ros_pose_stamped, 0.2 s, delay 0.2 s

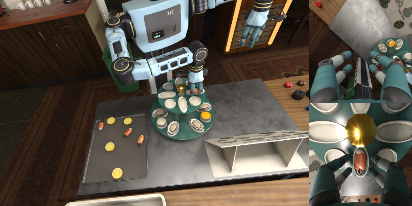R 402 15 235, 0 0 -100, -93 37 0, 42, tips 19 -29 131, 19 29 131, -19 29 131, -19 -29 131. L 402 294 402, 0 0 -100, 44 -90 0, 41, tips 18 29 131, 19 -28 132, -19 -28 131, -19 29 131. Base. Camera 864 -310 824, -63 14 -77, 39 91 -15
right_pose: {position: {x: 0.4017, y: 0.0149, z: 0.2346}, orientation: {x: 0.562, y: -0.827, z: 0.001, w: 0.001}}
right_gripper: {position: 0.0415}
right_thumb: {thumb_x: 0.0186, thumb_y: -0.0289, thumb_z: 0.1309}
right_index: {index_x: 0.0186, index_y: 0.0288, index_z: 0.1310}
right_middle: {middle_x: -0.0186, middle_y: 0.0286, middle_z: 0.1307}
right_ring: {ring_x: -0.0186, ring_y: -0.0288, ring_z: 0.1311}
left_pose: {position: {x: 0.4025, y: 0.2944, z: 0.4023}, orientation: {x: 0.974, y: 0.226, z: -0.003, w: 0.002}}
left_gripper: {position: 0.0406}
left_thumb: {thumb_x: 0.0185, thumb_y: 0.0286, thumb_z: 0.1310}
left_index: {index_x: 0.0186, index_y: -0.0282, index_z: 0.1316}
left_middle: {middle_x: -0.0186, middle_y: -0.0283, middle_z: 0.1313}
left_ring: {ring_x: -0.0186, ring_y: 0.0288, ring_z: 0.1314}
base: {forward: 0.0000, left: 0.0000, turn_left: 0.000}

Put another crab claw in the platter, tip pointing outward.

right_pose: {position: {x: 0.4018, y: 0.0158, z: 0.2544}, orientation: {x: 0.562, y: -0.827, z: 0.001, w: 0.001}}
right_gripper: {position: 0.0419}
right_thumb: {thumb_x: 0.0186, thumb_y: -0.0294, thumb_z: 0.1308}
right_index: {index_x: 0.0186, index_y: 0.0296, index_z: 0.1309}
right_middle: {middle_x: -0.0186, middle_y: 0.0295, middle_z: 0.1306}
right_ring: {ring_x: -0.0186, ring_y: -0.0292, ring_z: 0.1310}
left_pose: {position: {x: 0.4025, y: 0.2945, z: 0.4023}, orientation: {x: 0.974, y: 0.226, z: -0.002, w: 0.001}}
left_gripper: {position: 0.0410}
left_index: {index_x: 0.0186, index_y: -0.0284, index_z: 0.1316}
left_middle: {middle_x: -0.0186, middle_y: -0.0281, middle_z: 0.1313}
left_ring: {ring_x: -0.0186, ring_y: 0.0283, ring_z: 0.1314}
